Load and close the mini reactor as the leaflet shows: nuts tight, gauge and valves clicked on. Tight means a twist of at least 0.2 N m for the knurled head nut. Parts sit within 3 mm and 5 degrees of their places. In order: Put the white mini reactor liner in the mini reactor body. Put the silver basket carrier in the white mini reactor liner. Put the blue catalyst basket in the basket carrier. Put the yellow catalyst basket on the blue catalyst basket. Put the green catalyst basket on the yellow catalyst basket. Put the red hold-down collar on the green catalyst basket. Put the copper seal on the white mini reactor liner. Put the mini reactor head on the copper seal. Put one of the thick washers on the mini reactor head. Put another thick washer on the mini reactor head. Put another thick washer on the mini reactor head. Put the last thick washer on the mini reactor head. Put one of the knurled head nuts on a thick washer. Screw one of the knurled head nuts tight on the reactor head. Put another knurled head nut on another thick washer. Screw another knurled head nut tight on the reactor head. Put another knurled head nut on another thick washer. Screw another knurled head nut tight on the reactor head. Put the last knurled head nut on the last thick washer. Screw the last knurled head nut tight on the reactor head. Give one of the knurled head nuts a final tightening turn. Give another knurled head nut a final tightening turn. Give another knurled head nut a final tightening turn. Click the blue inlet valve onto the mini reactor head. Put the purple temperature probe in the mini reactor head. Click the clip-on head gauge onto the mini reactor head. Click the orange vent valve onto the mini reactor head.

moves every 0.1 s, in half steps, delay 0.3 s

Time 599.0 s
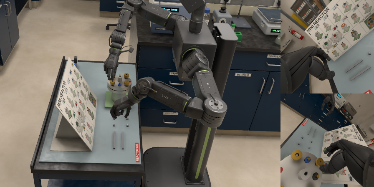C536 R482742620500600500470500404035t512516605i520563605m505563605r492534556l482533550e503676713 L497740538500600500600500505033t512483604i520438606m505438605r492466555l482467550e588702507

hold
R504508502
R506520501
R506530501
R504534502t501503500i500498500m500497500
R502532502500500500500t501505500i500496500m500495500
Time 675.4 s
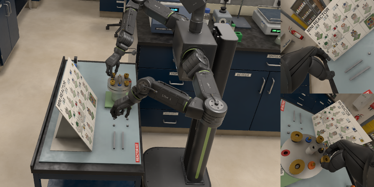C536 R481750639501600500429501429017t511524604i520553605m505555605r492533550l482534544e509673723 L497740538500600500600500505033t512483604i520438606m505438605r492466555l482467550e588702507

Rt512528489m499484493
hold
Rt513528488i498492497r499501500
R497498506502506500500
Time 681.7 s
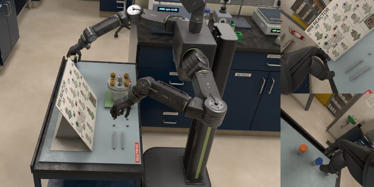C536 R418768700500600500400500495033t513516604i520562605m505562605r492534555l482533550e507696726 L497740538500600500600500505033t512483604i520438606m505438605r492466555l482467550e588702507

hold
R502510498
R500520496
R500532496
R500538498
R502536500
R502530500
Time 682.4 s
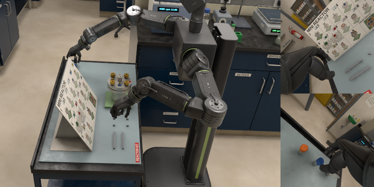C536 R417769699500600500400500495033t513516604i520562605m505562605r492534555l482533550e507697725 L497740538500600500600500505033t512483604i520438606m505438605r492466555l482467550e588702507

hold
R502508502
hold
Rt500503500i500497500m500497500
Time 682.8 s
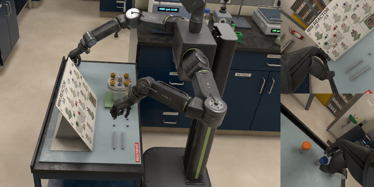C536 R417775699500600500400500495033t513516604i520562605m505562605r492534555l482533550e506700723 L497740538500600500600500505033t512483604i520438606m505438605r492466555l482467550e588702507

Rt500505500i500495500m500495500
Rt500505500i500494500m500495500
Rt500505500i500494500m500495500
Rt500504500i500494500m500495500
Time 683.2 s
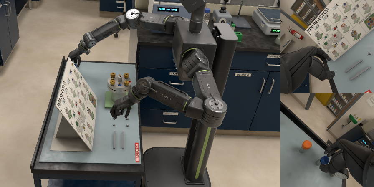C536 R417776699500600500400500495030t513518604i520561605m505561605r492534555l482533550e506701723 L497740538500600500600500505033t512483604i520438606m505438605r492466555l482467550e588702507

Rt500504500i500494500m500495500
Rt500501500i500499500m500499500
Rt501508498i499497499m500497499r500500499
Rt501515495i499494497m500494497r500500497l501501498
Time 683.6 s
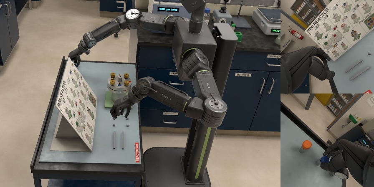C536 R417776699500600500400500495020t513522605i520554606m505555606r492534555l482533550e506701723 L497740538500600500600500505033t512483604i520438606m505438605r492466555l482467550e588702507

Rt502519494i498491497m499492496
Rl501500498
Ri498490497m499491496r500500498l500500498
Ri499490497r500500498
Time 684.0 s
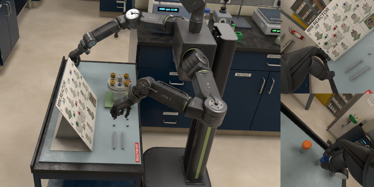C536 R417776699500600500400500495017t513524604i520553605m506554605r492534553l482533548e506701723 L497740538500600500600500505033t512483604i520438606m505438605r492466555l482467550e588702507

Rr500500498l500500498
hold
Rt501515496i499492498m501493498r500500498l500501498
Rt501513496i499494498m501494498r500500498
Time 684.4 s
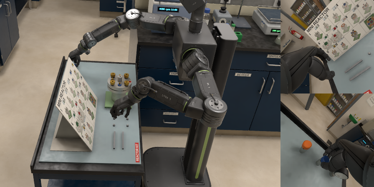C536 R417776699500600500400500495017t513524604i520553605m504554605r492534551l482533546e506701723 L497740538500600500600500505033t512483604i520438606m505438605r492466555l482467550e588702507

Rl500501498
Rr500501498
Rl500501499
hold
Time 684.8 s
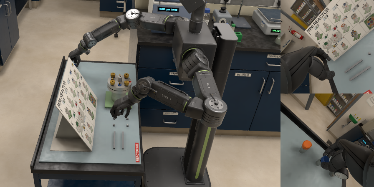C536 R417776699500600500400500495017t512524604i520553605m506554605r492534549l482534544e506701723 L497740538500600500600500505033t512483604i520438606m505438605r492466555l482467550e588702507

R504486500
R506466497r499501500
R517442486e506458517
R533426468e511440525 Le494498501
R554418446e515432529
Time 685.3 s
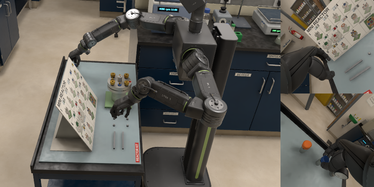C536 R417776699500600500400500495017t512524604i520553605m506554605r492535547l482535543e506701723 L497740538500600500600500505033t512483604i520438606m505438605r492466555l482467550e588702507

R573416428t502515496i498493498m499493497e519430528
R583418414t502516495i498492498m499492497e521434524
R591420408t502518494i498491497m499491496
R594424403
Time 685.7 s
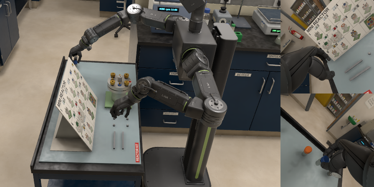C536 R421766695500600500400500495017t512524604i520553605m506554605r491535547l482535543e508693727 L497740538500600500600500505033t512483604i520438606m505438605r492466555l482467550e588702507

R596428401498502498500
R598432401e503454490
R598436399e498454480
R598438399e493454469
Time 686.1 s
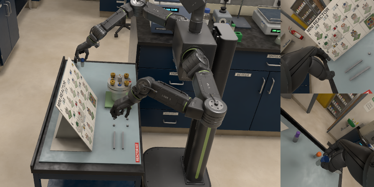C536 R434753681500600501400500495017t513524604i519553605m505554605r491535547l482535543e511683730 L497740538500600500600500505033t512483604i520438606m505438605r492466555l482467550e588703507

R599442397e490456463
R599444397e487454451
R601448396500500500500
R603452396e484444427
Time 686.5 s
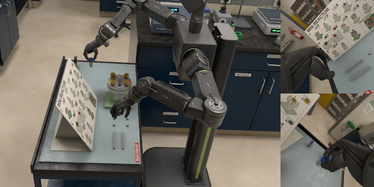C536 R449743665500600500400500496017t513524604i519553605m505554605r491535547l482535543e511676728 L497740538500600500600500505033t512483604i520438606m505438605r492466555l482467550e588703507

R603456394e488432411
R605462392e496416394
R605470392e507412379
R600484399e513422376
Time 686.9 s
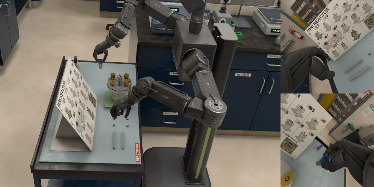C536 R465735648500600500400500496017t513524604i519553605m505554605r491536547l482535543e509669720 L497740538500600500600500505033t512483604i520438606m505438605r492466555l482467550e588703507

R591500410e510450386
R575520429e500480405
R553538450
R533540470
